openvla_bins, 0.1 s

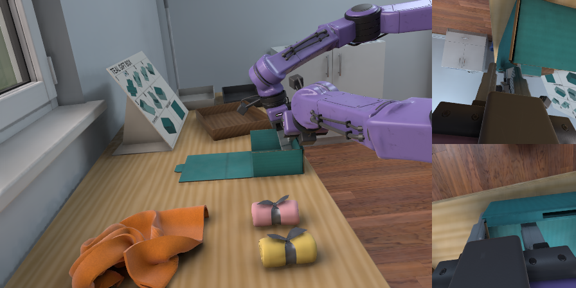R 191 5 991, 29 90 33, 0 35 -94, 45. L 201 -21 884, 5 26 97, -100 7 3, 24. Base. Camera 1172, -11 -93 -35

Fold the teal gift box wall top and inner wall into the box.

128 128 128 128 128 128 124 130 127 124 128 128 128 66 128 128 128
